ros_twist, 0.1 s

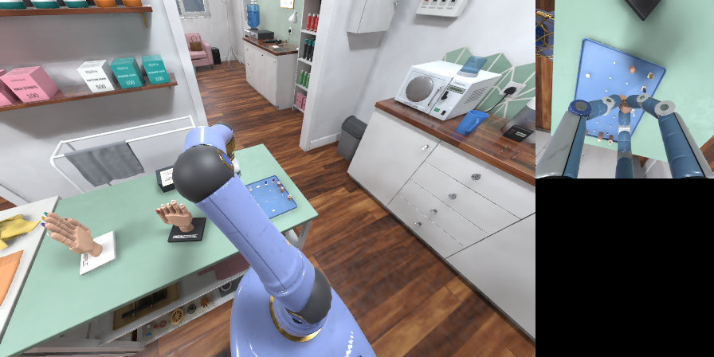R 535 41 159, -2 4 -100, 98 -18 -2, 12, tips 0 -15 146, 11 6 145, -13 7 146. Base. Camera 13 117 731, 62 -30 -72, -43 -90 0

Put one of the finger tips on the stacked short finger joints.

twist: {linear: {x: -0.024, y: 0.161, z: 0.104}, angular: {x: 0.08, y: 0.01, z: 1.20}}
gripper: {position: 0.000}
thumb: {thumb_x: 0.000, thumb_y: 0.000, thumb_z: 0.000}
index: {index_x: 0.000, index_y: 0.000, index_z: 0.000}
middle: {middle_x: 0.000, middle_y: 0.000, middle_z: 0.000}
cmd_vel: {linear: {x: 0.000, y: 0.000}, angular: {z: 0.00}}
